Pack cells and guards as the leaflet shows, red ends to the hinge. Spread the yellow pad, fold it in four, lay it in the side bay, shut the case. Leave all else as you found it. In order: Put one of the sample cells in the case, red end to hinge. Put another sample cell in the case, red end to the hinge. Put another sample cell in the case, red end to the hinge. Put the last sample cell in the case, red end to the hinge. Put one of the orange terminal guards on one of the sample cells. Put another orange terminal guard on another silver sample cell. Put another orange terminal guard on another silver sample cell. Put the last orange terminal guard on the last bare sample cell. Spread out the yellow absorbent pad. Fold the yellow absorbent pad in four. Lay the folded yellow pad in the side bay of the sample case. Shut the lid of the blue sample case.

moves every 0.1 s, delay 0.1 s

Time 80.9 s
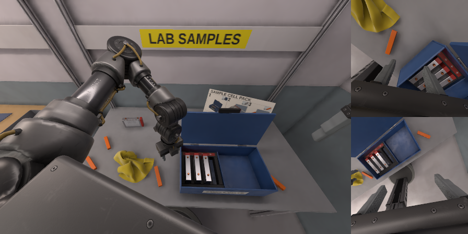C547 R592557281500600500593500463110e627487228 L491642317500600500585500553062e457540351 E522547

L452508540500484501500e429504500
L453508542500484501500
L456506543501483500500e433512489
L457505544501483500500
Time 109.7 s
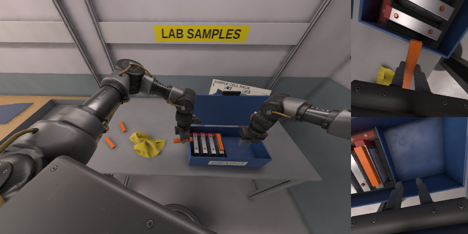C547 R596650336500600500600500497031e621555286 L512652343500600500521500402021e458557353 E522547

L523497501500458500500e525495496
L524496502500458500500e525495495
L524496501500458500500e522499494
L523498500501458500500e523498493
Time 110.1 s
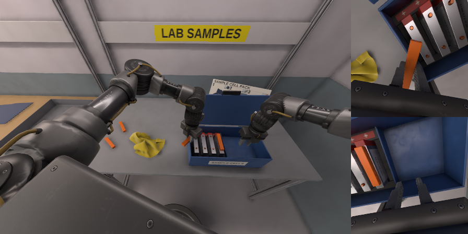C547 R596650336500600500600500497031e621555286 L522650344500600500574500433021e467556350 E522547

L522498501501460500500e522499493
Re500501501 L518498502500466500500e518495494
L513498501500475500500e514495495
L507498500500486499500e506497498
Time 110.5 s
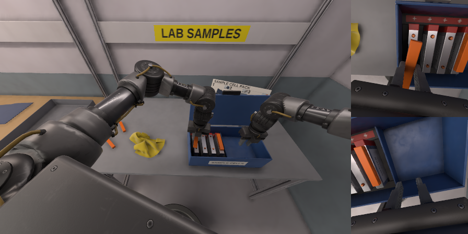C547 R596650336500600500600500497031e621555286 L531650345500600500599500485021e476555348 E522547

hold
hold
L499501500
L500501501
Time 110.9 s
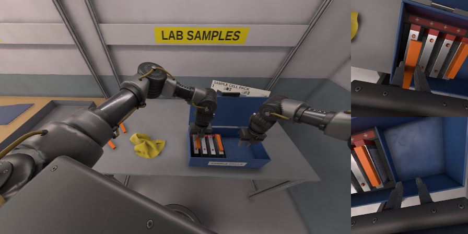C547 R596652336500600500600500497031e621557286 L533652345501600500600499497021e477557347 E522547

L500509505
L498518509
L498522509
L497523507
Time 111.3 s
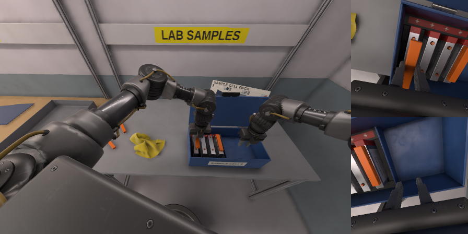C547 R596652336500600500600500497031e620557286 L532655347500600500600500497021e477560347 E522547

L498517504
L499512501
L500508500
L500506499
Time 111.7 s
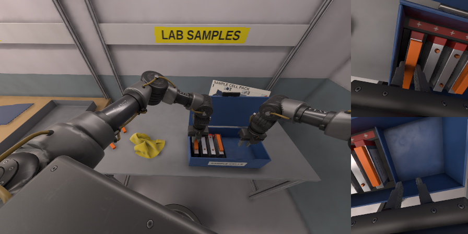C547 R596652336500600500600500497031e621557286 L532663349501600500600499497021e478565346 E522547

L500506500
L499506500
L499504500500500501500
hold
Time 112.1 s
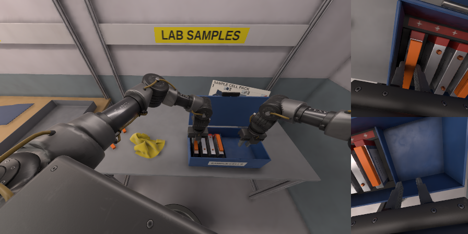C547 R596652336500600500600500497031e620557286 L532666349501600500600499497021e478567346 E522547

hold
L499500500500501500515
L499500500500501500510
L499500500500500500500
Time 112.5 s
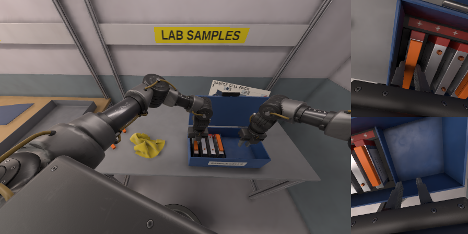C547 R596652336500600500600500497031e620557286 L532666349500600500600500497021e478567346 E522547

L499498500
L500492500
R500500500 L499483500500500500525
L493470501500499500500
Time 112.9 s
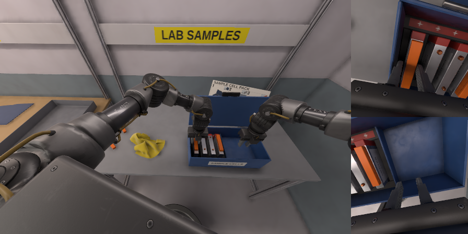C547 R596652336500600500600500497031e621557286 L532665349500600500600500497031e478566346 E522547

L482463502500498500500
L462472504500495500500
L445488504500493500500
L437498506499492500500
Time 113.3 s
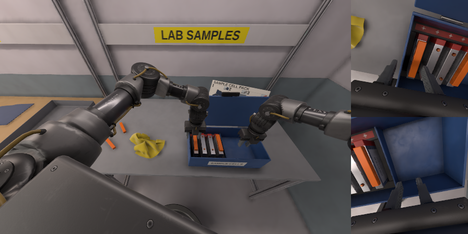C547 R596652336499600500600501497031e620557286 L523653350500600501600500501056e467558350 E522547

Re500501500 L434499510499492501500e438495509
L436500513499493501500e440495504
L437499515500492500500e438495500
L438499518500492500500e441496497
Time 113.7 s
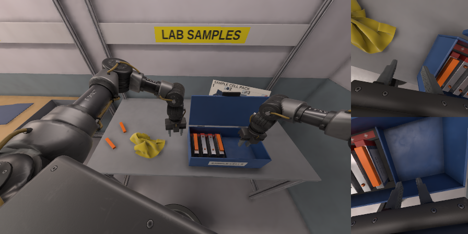C547 R596652336500600500600500497031e621557286 L497651353500600500599500512056e442556354 E522547

L438499521500492501500e445497493
L439499524500492500500e446496490
L439499524500492500500
L440500525500492500500
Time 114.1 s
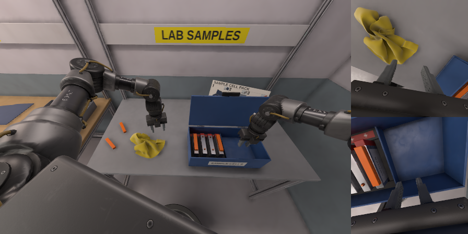C547 R596652336500600500600500497031e621557286 L470651362501600500597499524056e417555351 E522547

L442501525500493501500
L443500526500493501500
L443498527500492500500
L441498528500492500500e474496487
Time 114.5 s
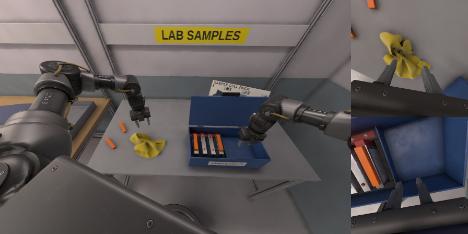C547 R596652336500600500600500497031e621557286 L445652373500600500594500534056e399554344 E522547

L442499527500492500500e483495489
L442501528501492501500e487501492
L440502529501492501500e492503495
L443504527500492500500
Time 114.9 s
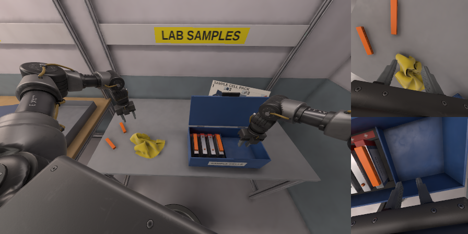C547 R596652336500600500600500497031e621557286 L419651385500600500589500546056e391554339 E522547

L445507524500493500500
L456526518501494501500
L469542513501496501500
L484543507
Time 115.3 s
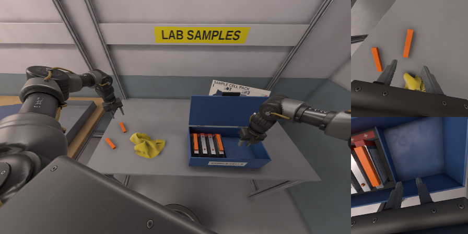C547 R596652336500600500600500497031e621557286 L396656395501600500584499555056e392558340 E522547

L496534504
L502519501
hold
hold
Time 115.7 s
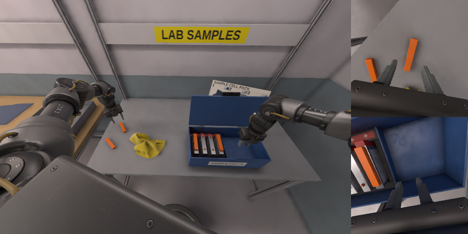C547 R596652336500600500600500497031e621557286 L392670397500600500583500556056e399570342 E522547

hold
L502514500500499500500e503513501
L503528501500499500486
L503538502
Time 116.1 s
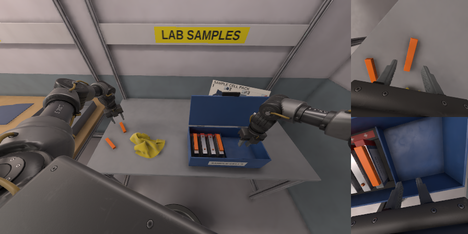C547 R596651336500600500600500497031e621556286 L392671397500600500583500556056e399570343 E522547

L503538503
L502534500
L500523500
L499511500
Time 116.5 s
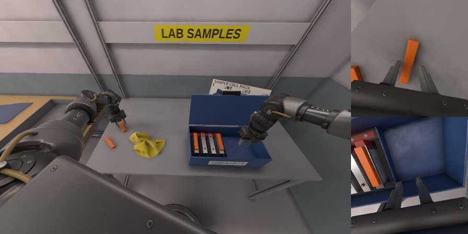C547 R596650336500600500600500497031e621556286 L393686398500600500582500557042e410585343 E522547

hold
L500500501
L500500501500500500466
L500500500
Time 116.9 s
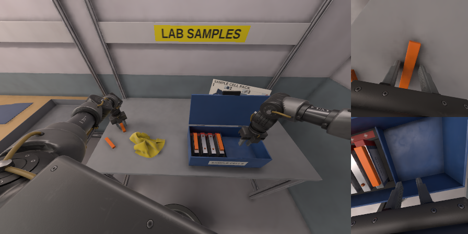C547 R596650336500600500600500497031e621556286 L393689398500600500582500557042e413589343 E522547

hold
hold
hold
hold
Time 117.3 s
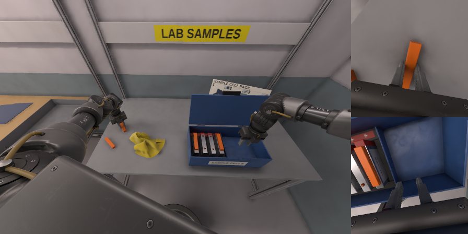C547 R596650336500600500600500497031e621556286 L393689398500600500582500557021e414590343 E522547

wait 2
R512500505 L500488500
R524499510 L499475499500499500500
R530499512 L499460498
R528499511 L502450496
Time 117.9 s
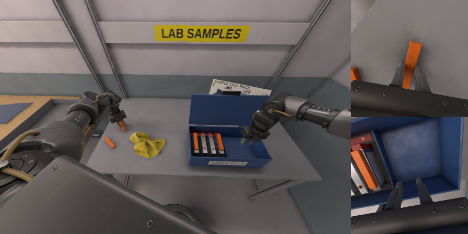C547 R601650338500600500600500497031e621556286 L393684398500600500582500557021e409583343 E522547

R518499507500500499500 L506441495499501500500
L513442492499502500500
L529455484499504499500
L544472476499506499500e482477492
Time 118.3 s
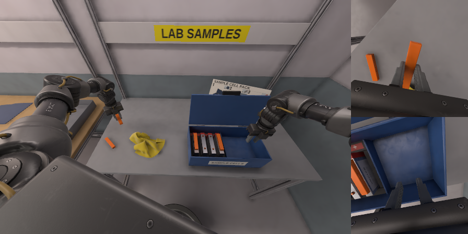C547 R609650341500600500600500497031e620556287 L395661396500600500583500556021e394563340 E522547

L554486472499507500500e493485496
L558494470499507500500
L561498469500507500500
L561499470500507499500
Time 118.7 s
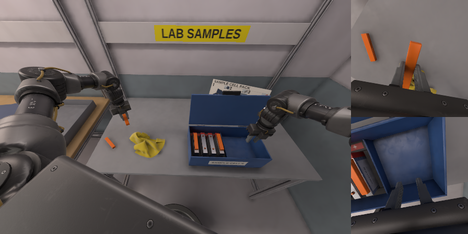C547 R609650341500600500600500497031e620556287 L417653385500600500588500548021e389556338 E522547

L561499470499508499500
L560499470499507500500e528499516
L561500470499507500500
L561500471499507500500
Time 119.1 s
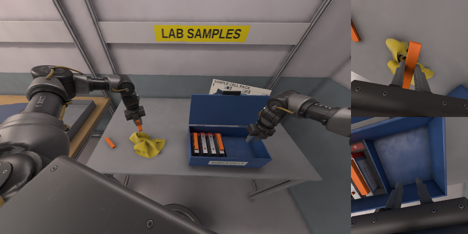C547 R609650341500600500600500497031e620556287 L443652372500600500592500538021e397557343 E522547

L561500473499507500500
L560499475500508499500
L559499476500508499500e550501514
L559500477500507500500e556500512
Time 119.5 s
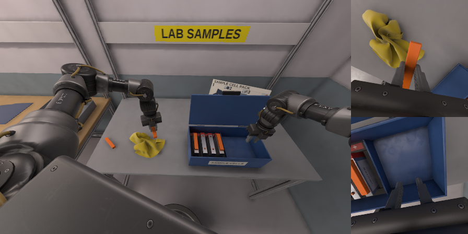C547 R609650341500600500600500497031e620556287 L468652361500600500596500528021e415558350 E522547

L560499480500507500500
L562498482500507500500
L563498483500507499500e563498501
L564499484500507499500e567491497
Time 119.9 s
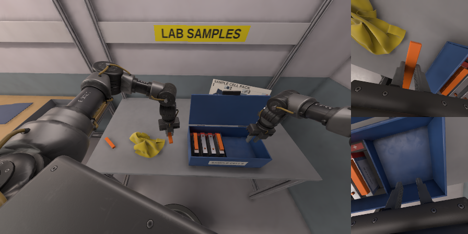C547 R609650341500600500600500497031e620556287 L494652352500600500598500517021e439559354 E522547

L564499488500508500500e567493491
L567498490500508500500e566497485
L565497492500507499500
L561497493500507499500
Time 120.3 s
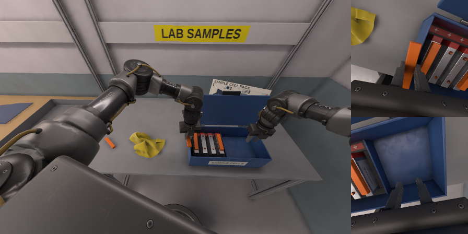C547 R609650341500600500600500497031e620556287 L522652347500600499600500506021e468556350 E522547

L549497495500505499500
L534498497501504500500
L517498500
hold
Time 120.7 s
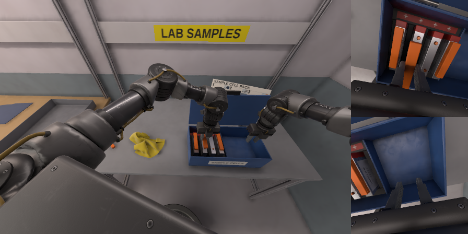C547 R609649341500600500600500497031e620555287 L544650345500600499600500498021e488557342 E522547

hold
hold
hold
hold
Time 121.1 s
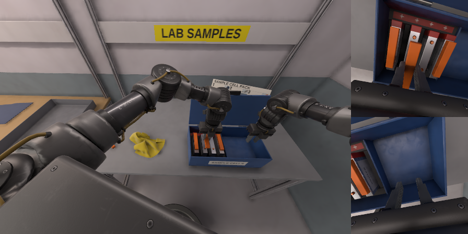C547 R609649341500600500600500497031e620555287 L545650345500600500600500497021e490556341 E522547

L500509504
L500518509
L499522510
L500521507
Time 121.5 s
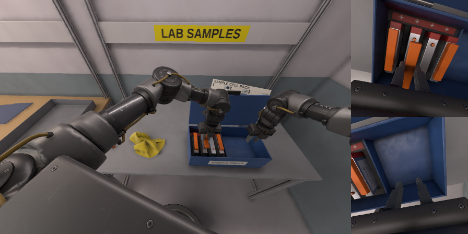C547 R609649341500600500600500497031e620556287 L545654347500600500600500497021e490559341 E522547

L500516503500501499500
L500510501
L500507501
L499505501
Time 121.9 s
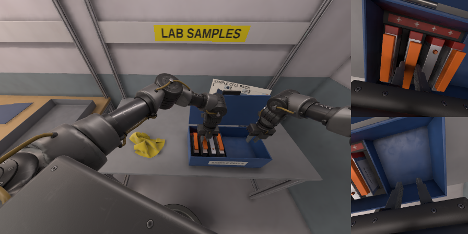C547 R609649341500600500600500497031e620555287 L545661349501600499600499497021e491564340 E522547

L499505501
L499506500
hold
L500501500
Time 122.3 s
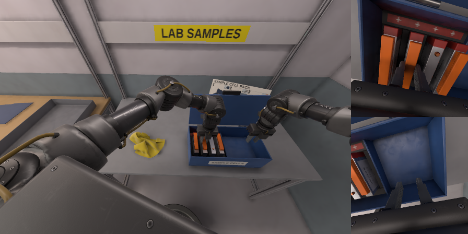C547 R609649341500600500600500497031e620555287 L545664349501600499600499497021e491566339 E522547

hold
hold
L500501500500500500515
L500500500500500500510
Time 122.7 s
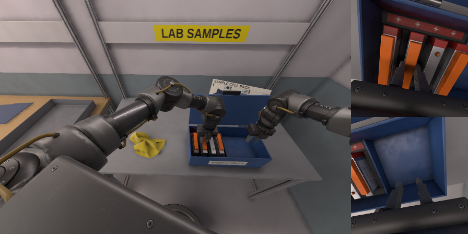C547 R609649341500600500600500497031e620556287 L545664349501600500600499497021e491566339 E522547

hold
L500498501
L500491501
L498482500500499500525
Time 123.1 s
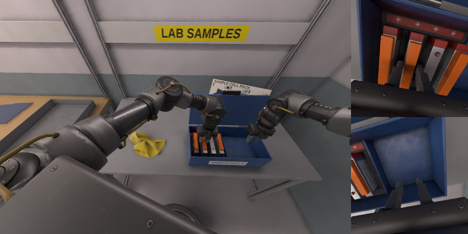C547 R609649341500600500600500497031e620555287 L545664349500600500600499497031e491566339 E522547

L490470499500498500500
L479464498500497500500
L459474497500494500500e458478522
L443490496499492500500
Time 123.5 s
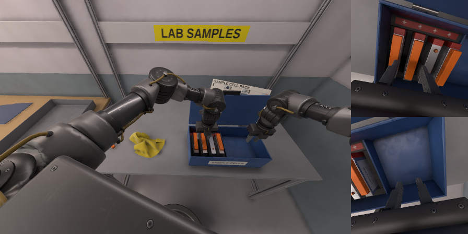C547 R609650341500600500600500497031e620555287 L540652349501600500600499499056e484558344 E522547

L435497500499490500500
L433499505499490501500
L434499512500490501500
L435500516500490501500
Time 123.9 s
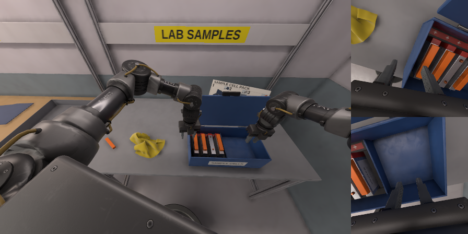C547 R609651341500600500600500497031e620557287 L515651349501600500599499513056e460557352 E522547

L435500520499490500500e436495503
L435500522499490500500
L437500523500490500500
L438500522500490501500
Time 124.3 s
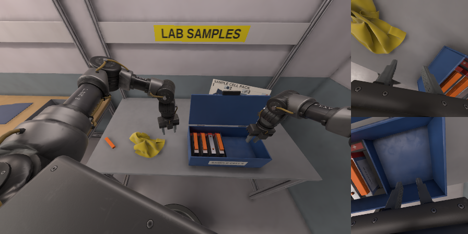C547 R609650341500600500600500497031e620556287 L487649357501600500596499528056e432554353 E522547

L439501518500490501500
L438501515500490500500e447497484
L437501512500490500500e449497481
L435501509500490500500e451498477
